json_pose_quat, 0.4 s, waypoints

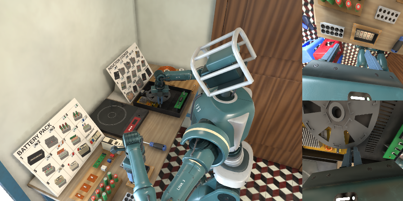R 450 -291 857, 0 0 -100, -91 -41 0, 8. L 312 312 970, 0 -1 -100, 1 -100 1, 80. Base. Camera -23 805 1856, 34 -69 -64, -91 -41 -4
{"right": {"position": [0.450, -0.291, 0.857], "rotation": [0.000, -0.841, 0.541, 0.001], "gripper": 0.008}, "left": {"position": [0.312, 0.312, 0.970], "rotation": [0.003, 1.000, 0.004, 0.000], "gripper": 0.080}, "base": [0.000, 0.000, 0.000]}

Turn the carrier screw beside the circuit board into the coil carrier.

{"right": {"position": [0.450, -0.291, 0.858], "rotation": [-0.002, -0.525, 0.851, 0.002], "gripper": 0.000}}
